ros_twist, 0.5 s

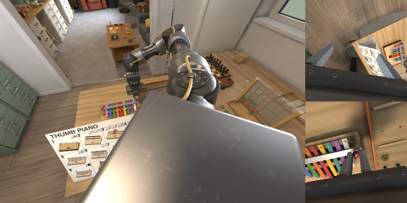R 387 -493 880, 0 0 -100, -78 -62 0, 18. L 624 108 1279, 0 0 -100, 0 -100 0, 110. Head -66 52. Camera 81 -69 1501, 25 -56 -79, -91 -41 0

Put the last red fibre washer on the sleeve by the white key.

right_twist: {linear: {x: 0.000, y: -0.002, z: -0.022}, angular: {x: 0.00, y: 0.00, z: 0.00}}
right_gripper: {position: 0.000}
left_twist: {linear: {x: 0.000, y: 0.000, z: 0.000}, angular: {x: 0.00, y: 0.00, z: 0.00}}
left_gripper: {position: 0.110}
head: {pan: 0.00, tilt: 0.00}
